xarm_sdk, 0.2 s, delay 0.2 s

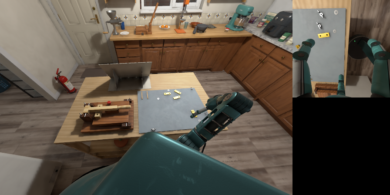R -133 -478 177, 3 -3 -100, -1 100 -3, 148, tips 0 -84 153, 73 42 152, -73 42 153. Base. Head -64 51. Camera 64 -69 695, 28 -56 -78, -90 -44 0
arm.set_servo_cartesian([-132.7, -478.5, 176.7, -178.1, 1.7, -179.3])
arm.set_gripper_position(850)
arm.move_thumb(0.0, -84.0, 152.6)
arm.move_index(72.9, 42.1, 152.5)
arm.move_middle(-73.1, 42.2, 152.7)
base.move(0.0, 0.0, 0.0)
head.move(-63.9, 51.1)

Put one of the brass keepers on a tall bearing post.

arm.set_servo_cartesian([-129.7, -500.7, 170.9, -178.5, 1.3, -177.6])
arm.set_gripper_position(795)
arm.move_thumb(0.0, -75.0, 152.6)
arm.move_index(65.3, 37.5, 152.5)
arm.move_middle(-65.5, 37.6, 152.7)
base.move(0.0, 0.0, 0.1)
head.move(-63.8, 51.1)
